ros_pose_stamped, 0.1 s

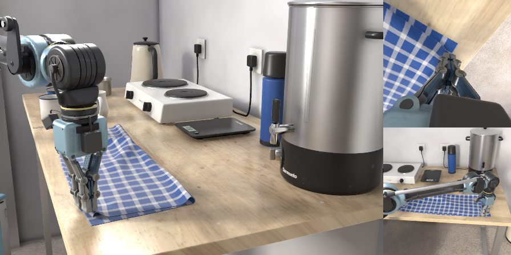R 1072 -299 915, 0 0 -100, -44 -90 0, 0. Camera 1556 -955 1273, -36 89 -26, 93 38 0
pose: {position: {x: 1.0722, y: -0.2987, z: 0.9149}, orientation: {x: -0.975, y: 0.224, z: -0.001, w: 0.002}}
gripper: {position: 0.0000}

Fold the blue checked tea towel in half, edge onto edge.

pose: {position: {x: 1.0728, y: -0.2981, z: 0.9106}, orientation: {x: -0.975, y: 0.223, z: -0.001, w: 0.002}}
